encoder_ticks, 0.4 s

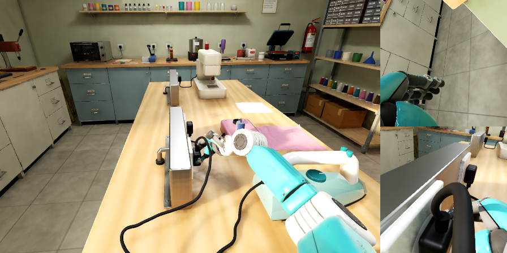R joints 14 63 17 71 79 -48 31, 387 -449 79, 57 47 -67, 68 -73 6, 29, tips 4 11 80, 14 50 82, 2 50 83, -7 28 37, -15 28 33. L joints 10 1 -50 131 -25 -107 37, 250 -14 -18, 0 0 -100, -100 0 0, 63, tips 10 8 81, 14 -69 82, 3 -70 83, -8 -70 80, -19 -69 68. Torso joints 325. Head -50 25. Camera 96 -82 388, 58 -69 -43, -77 -64 -1
2211,2767,2242,2856,2951,1499,2396,29,4,11,80,14,50,82,2,50,83,-7,28,37,-15,28,33,2160,2054,1482,3544,1764,833,2474,63,10,8,81,14,-69,82,3,-70,83,-8,-70,80,-19,-69,68,325,1478,2332

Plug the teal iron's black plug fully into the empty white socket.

2231,2759,2210,2876,2928,1511,2426,14,16,55,55,13,24,73,3,26,71,-7,28,37,-14,28,33,2161,2057,1489,3543,1772,836,2472,63,10,8,81,14,-69,82,3,-70,83,-8,-70,80,-19,-69,68,325,1478,2333
